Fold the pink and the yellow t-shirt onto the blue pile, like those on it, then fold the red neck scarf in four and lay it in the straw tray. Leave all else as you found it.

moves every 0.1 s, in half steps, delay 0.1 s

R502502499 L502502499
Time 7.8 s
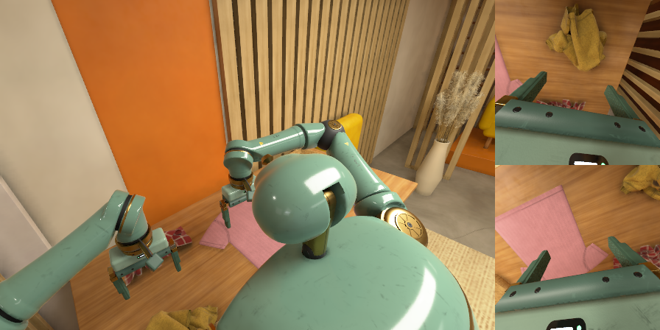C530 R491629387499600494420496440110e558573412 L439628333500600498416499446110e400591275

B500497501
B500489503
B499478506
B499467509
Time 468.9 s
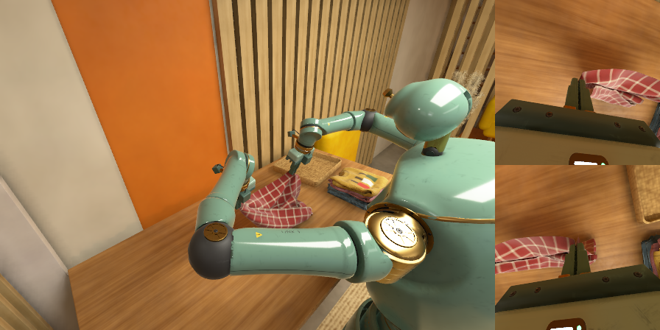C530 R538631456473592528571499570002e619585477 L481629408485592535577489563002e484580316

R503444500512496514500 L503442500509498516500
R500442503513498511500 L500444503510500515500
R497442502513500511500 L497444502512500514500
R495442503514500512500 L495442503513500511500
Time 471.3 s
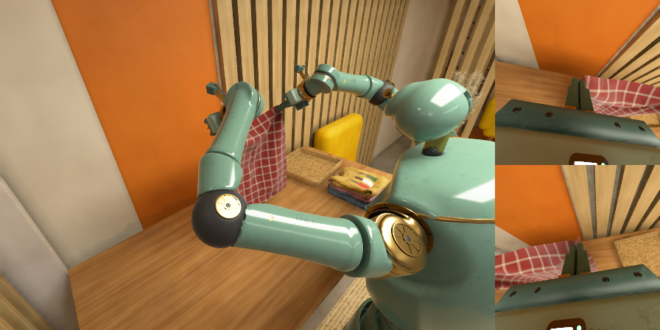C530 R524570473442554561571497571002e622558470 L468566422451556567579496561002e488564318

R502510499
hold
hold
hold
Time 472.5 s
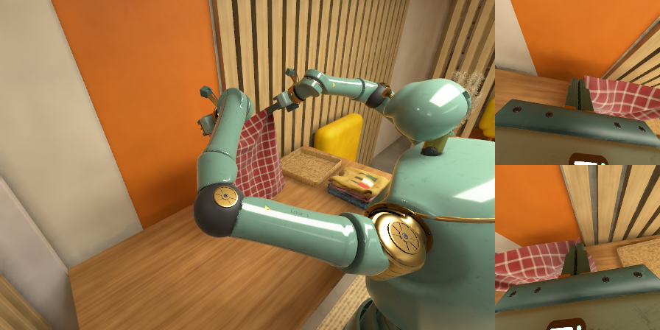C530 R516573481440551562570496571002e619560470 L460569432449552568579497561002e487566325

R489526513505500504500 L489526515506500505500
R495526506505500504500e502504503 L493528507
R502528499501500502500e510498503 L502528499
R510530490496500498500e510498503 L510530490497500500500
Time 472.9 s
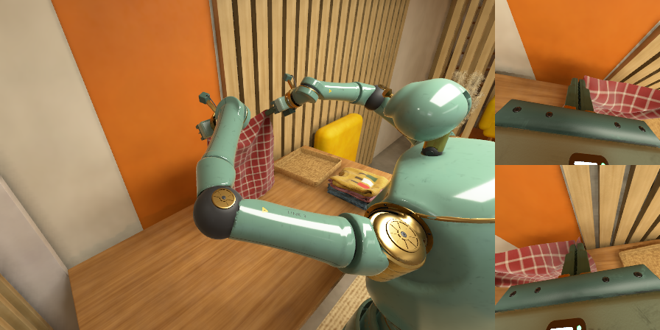C530 R513577484439547563570496571002e618562471 L457573435448549570579497561002e486569326

R516536484495500496500e507498503 L516536484495500496500
R521540481494500495500 L518540477494500495500
R524540475494500495500 L523540474494500495500
R528540470495500496500 L525540473495500496500e500502476
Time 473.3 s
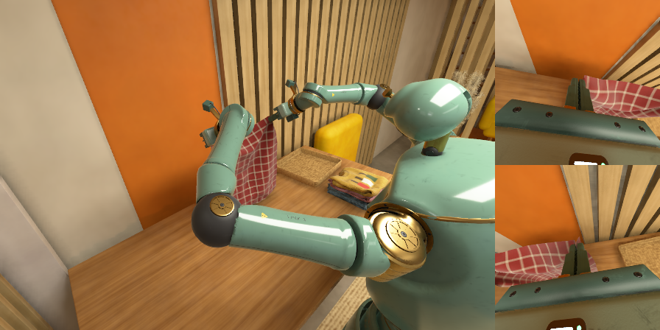C530 R517583480440551561570497571002e621562472 L461579431449553568579497561002e485570324

R530540469497500495500 L525542470495500496500
R530540466495500493500 L527540469494500495500
R529538465491500491500 L527540469491500491500
R530536466487500489500 L528536468489500491500
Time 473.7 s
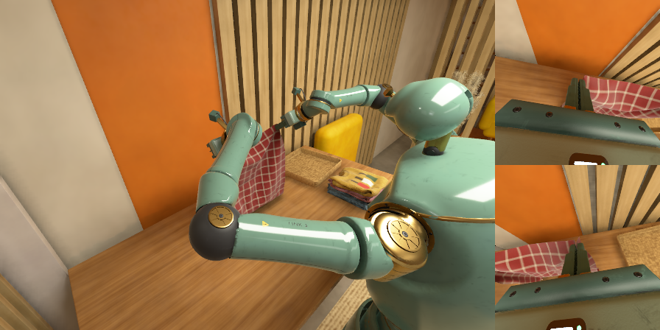C530 R524590473442556559570496572002e624563473 L467587425451557566579497561002e485572318

R532534465487500489500 L533534464487500489500
R534534461487500489500 L535534463487500489500
R534536459487500489500 L535536463487500489500
R534536459487500489500 L535536460487500489500
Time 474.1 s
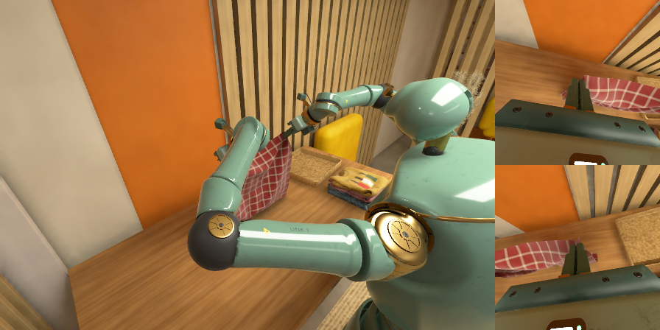C530 R532597464447567553570498572002e626562474 L475594416457568559579496562002e486572313

R537534462489500488500 L535534460487500489500
R538534461489500488500 L537532459487500489500
R538532461485500486500 L537532459485500486500
R537532459482500486500 L537532459484500484500
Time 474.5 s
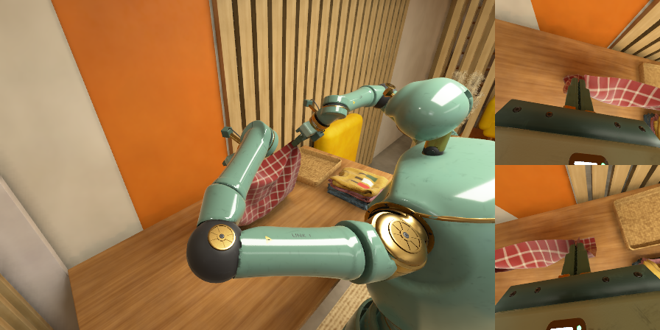C530 R539602456453574547569498572002e626562474 L482599408462575554578495562002e486573310

R536532457482500486500 L539532458482500486500e504494485
R536532457484500484500 L539532458482500486500e506490491
R536530457483500483500 L537532459481500484500
R534530459481500484500 L537532459481500484500
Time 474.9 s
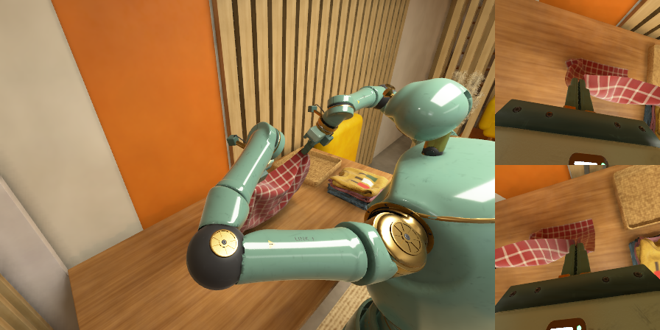C530 R549608445464586536569499572002e626563474 L491605397473587542577494563002e487572306

R532532462482500486500 L535532460482500486500
R532532465484500484500 L533532464484500484500
R530534466484500484500 L533536467484500484500
R528536468485500486500 L531538468484500487500
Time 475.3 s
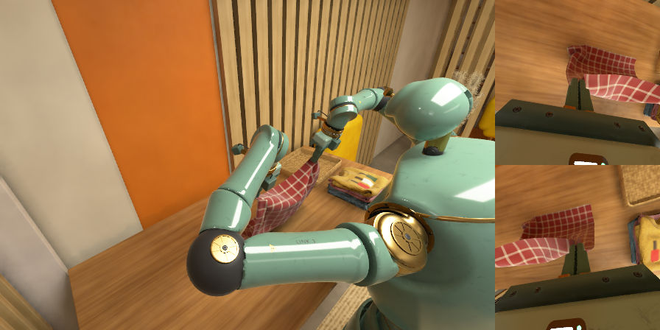C530 R556613438473593526569500572002e625565475 L498610390482593532577493564002e487573305

R527538469486500488500 L528538470484500487500
R525540470485500489500 L525538473485500486500
R525540473484500487500 L523540474486500488500
R524542475485500486500 L521544475486500488500
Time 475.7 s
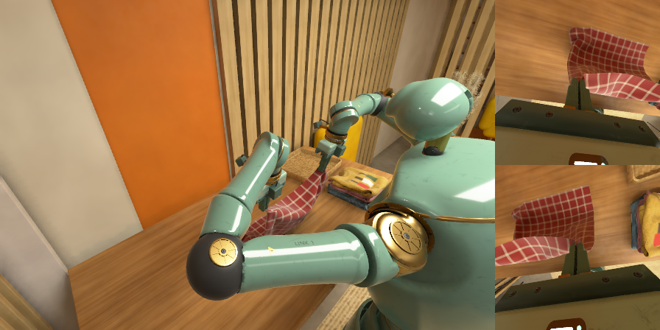C530 R562619430482597515570502572002e624570476 L504617384492597521576492564002e487574304

R522546479486500488500 L518548477485500486500
R517550483486500488500 L514550482486500488500
R514554488489500491500 L512552486489500491500
R511560492494498495500 L511556487493500493500
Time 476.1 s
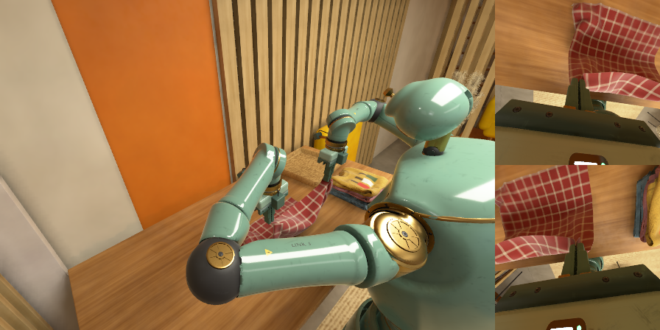C530 R566628426492600505570502571002e623577478 L508627379501599511575492565002e486577305

R508564494495498496500 L507562490495500496500
R505562494495500496500 L506564491496500498500
R504542495 L504544495e499508498
R503518498 L502520499499500498500e500496500
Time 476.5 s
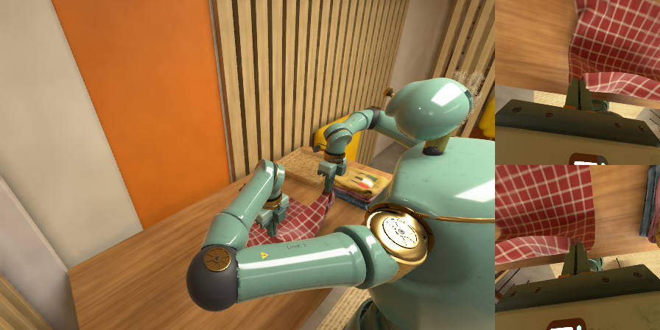C530 R568639425495600501570503572002e623585479 L510638377504600507575492566002e485582305

R502510499500500500500
hold
hold
hold
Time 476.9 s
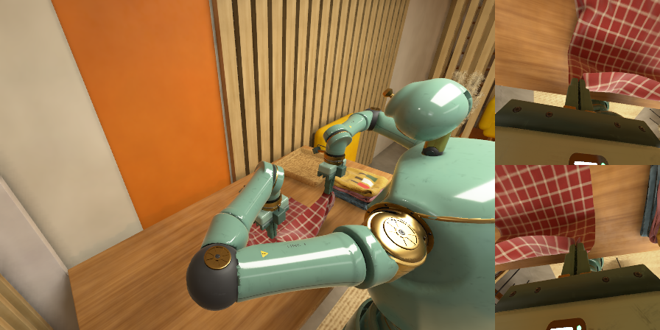C530 R568640424495600501570503572002e623586479 L510639377505600507575492566002e486582305

R502508499
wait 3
R486516518 L486516515
R471524535 L473522531
R464532543 L471528538
R464532543 L469530536
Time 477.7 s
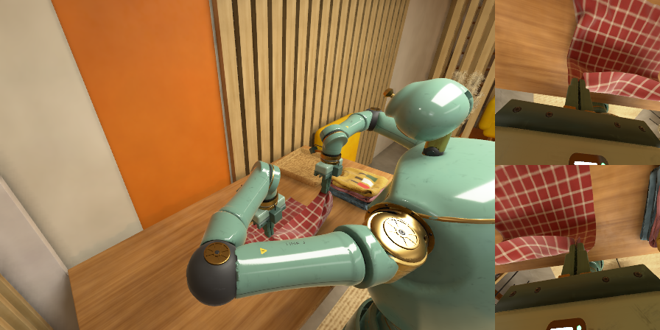C530 R564642430496600500570503572002e623588479 L506641382505600506575492566002e484582310

R468532538 L470530534
R468532535501502502500 L470532534
R471534535 L469534536
R471538535501500502500 L467538536
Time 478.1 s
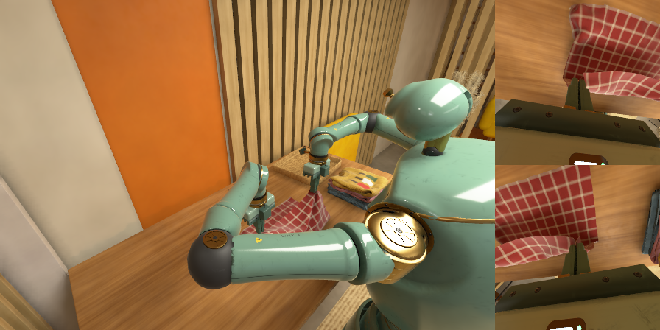C530 R557646437496600501570503571002e622589479 L500645389505600506575492566002e483583315

R471542535 L468540535
R470544534 L470540534
R472544532 L472542532
R473544531 L473544531
